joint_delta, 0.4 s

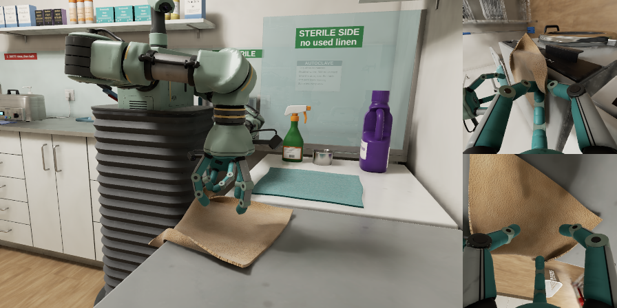R joints 96 70 -101 83 -119 102 -99, 471 -525 925, 0 0 -100, -17 -99 0, 72, tips 0 -45 146, 38 22 147, -38 22 147. L joints 60 -11 -87 85 59 -48 53, 376 -362 886, 9 -82 -56, -47 46 -75, 3, tips 0 12 146, 7 -6 145, -6 -5 145. Torso joints 358. Camera 655 -1090 1142, -29 93 -21, 95 30 2

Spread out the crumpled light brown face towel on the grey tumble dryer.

R428480510490520420547504t500499500i502501500m498501500 L503524492544492488497549t500522501i523490502m476487501
